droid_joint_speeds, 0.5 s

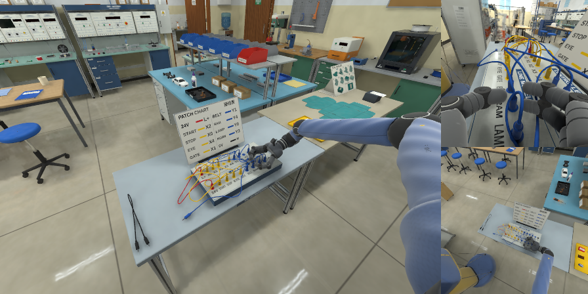R joints 82 53 -112 70 -37 72 116, 795 -355 78, -18 92 -36, 98 19 1, 22, tips 0 -23 159, 15 22 160, -15 21 160. Torso joints 723. Base. Head -13 38. Camera 141 -28 751, 76 -17 -62, -22 -97 0

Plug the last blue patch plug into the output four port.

[0.07, 0.02, -0.04, 0.00, -0.04, 0.04, -0.02, 0.86, 0.000, 0.000, 0.000, 0.000, 0.000, 0.000, 0.000, 0.000, 0.000, 0.000, 0.000, 0.000, 0.000, 0.00, 0.00]
